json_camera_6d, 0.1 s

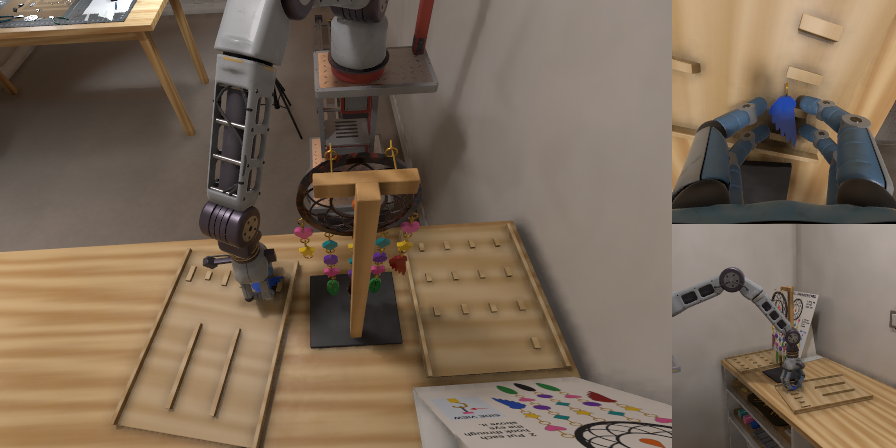R -173 137 776, 2 56 83, -15 -82 56, 36, tips 19 -26 147, 18 26 147, -18 26 147, -18 -26 147. Base. Camera 1551, -2 -56 -83
{"arm": {"position": [-0.173, 0.137, 0.776], "rotation": [-0.988, 0.137, -0.065, -0.150, -0.816, 0.558], "gripper": 0.036, "thumb": [0.019, -0.026, 0.147], "index": [0.018, 0.026, 0.147], "middle": [-0.018, 0.026, 0.147], "ring": [-0.018, -0.026, 0.147]}, "base": [0.000, 0.000, 0.000]}

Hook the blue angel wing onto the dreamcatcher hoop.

{"arm": {"position": [-0.174, 0.137, 0.777], "rotation": [-0.987, 0.144, -0.070, -0.159, -0.815, 0.557], "gripper": 0.036, "thumb": [0.019, -0.026, 0.147], "index": [0.018, 0.026, 0.147], "middle": [-0.018, 0.026, 0.147], "ring": [-0.018, -0.026, 0.147]}, "base": [0.000, 0.000, 0.000]}
